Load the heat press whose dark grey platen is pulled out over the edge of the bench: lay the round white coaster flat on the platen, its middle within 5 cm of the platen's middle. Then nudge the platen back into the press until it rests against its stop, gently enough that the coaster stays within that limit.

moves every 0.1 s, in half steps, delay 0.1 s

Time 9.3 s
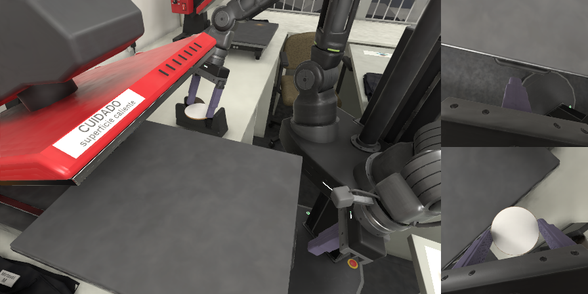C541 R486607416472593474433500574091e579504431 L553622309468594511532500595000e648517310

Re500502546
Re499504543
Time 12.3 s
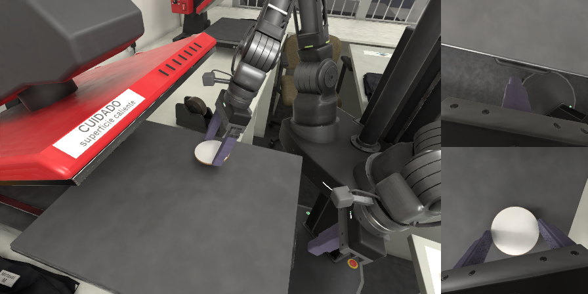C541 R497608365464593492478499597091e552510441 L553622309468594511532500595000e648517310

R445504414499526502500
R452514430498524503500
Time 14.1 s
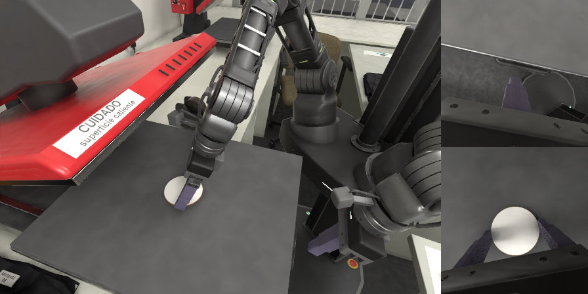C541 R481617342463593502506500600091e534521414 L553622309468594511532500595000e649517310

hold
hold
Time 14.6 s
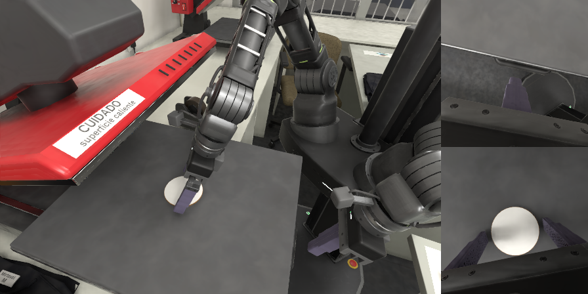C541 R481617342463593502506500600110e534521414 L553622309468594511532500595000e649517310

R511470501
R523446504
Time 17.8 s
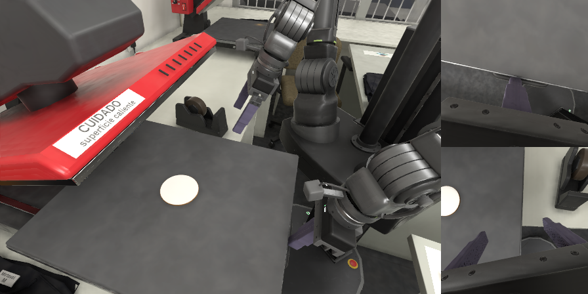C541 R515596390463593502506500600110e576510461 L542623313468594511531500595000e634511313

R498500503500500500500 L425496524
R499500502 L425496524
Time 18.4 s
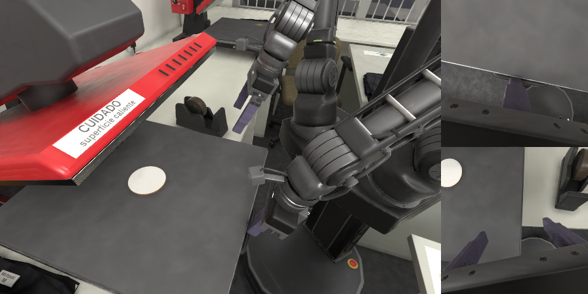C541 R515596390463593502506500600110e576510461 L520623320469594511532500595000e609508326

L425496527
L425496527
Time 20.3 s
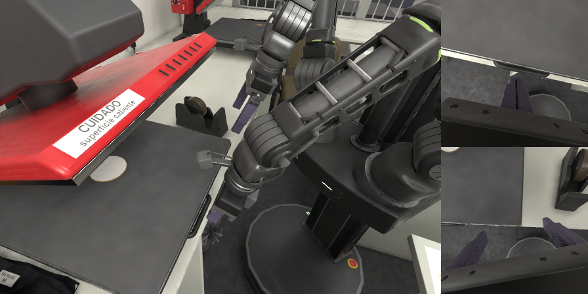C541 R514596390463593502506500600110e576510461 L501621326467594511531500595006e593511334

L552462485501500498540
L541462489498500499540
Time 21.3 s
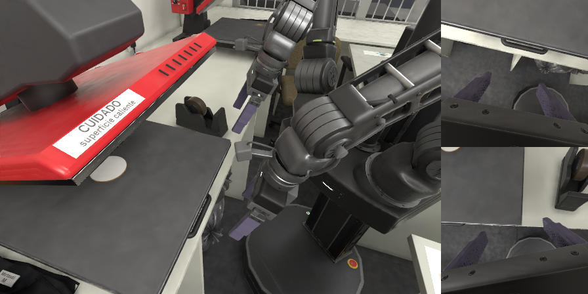C541 R514596390463593502506500600110e576510461 L515612322467594511531500595096e610507328

hold
hold
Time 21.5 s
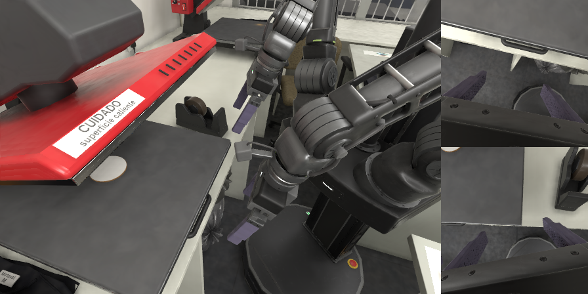C541 R514596390463593502506500600110e576510461 L515612322467594511531500595110e610507328

hold
hold
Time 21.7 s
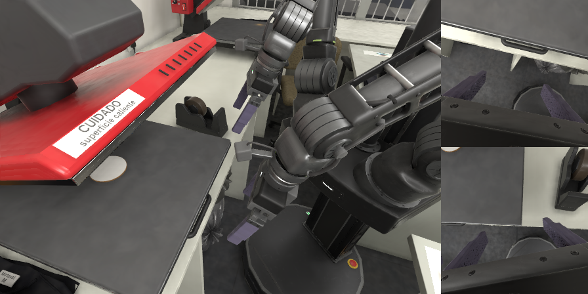C541 R514596390463593502506500600110e576510461 L515612322467594511531500595110e610507328

hold
hold
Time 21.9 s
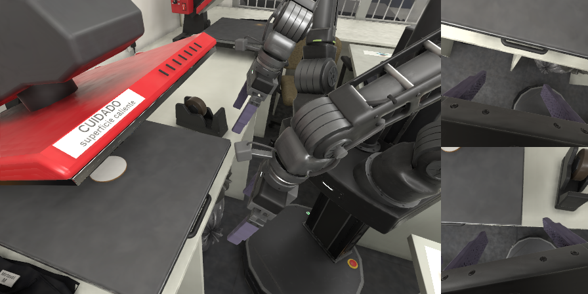C541 R514596390463593502506500600110e576510461 L515612322467594511531500595110e610507328

hold
hold
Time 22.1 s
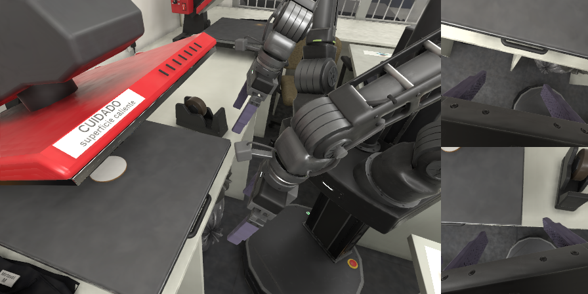C541 R514596390463593502506500600110e576510461 L515612322467594511531500595110e610507328

hold
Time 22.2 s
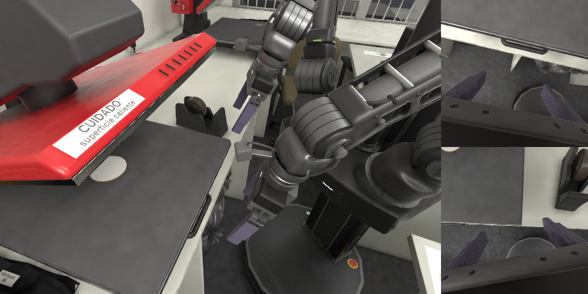C541 R514596390463593502506500600110e576510461 L515612322467594511531500595110e610507328

hold
hold
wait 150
done
